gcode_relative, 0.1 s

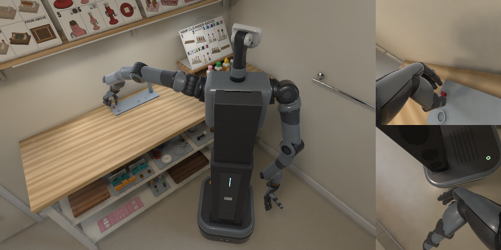R -119 -298 467, -80 -39 -46, 23 52 -82, 96, tips 17 -13 122, 29 106 123, 6 107 125, -18 107 121. L 322 851 910, 0 0 -100, 14 -99 0, 28, tips 17 -25 123, 26 -69 125, 6 -69 124, -13 -40 67. Base. Camera -820 47 1896, 69 16 -70, 15 -99 -8

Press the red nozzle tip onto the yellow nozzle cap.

T2 G91 G1 X0.0 Y0.1 Z-5.0 A0.0 B0.0 C0.0 S28.2
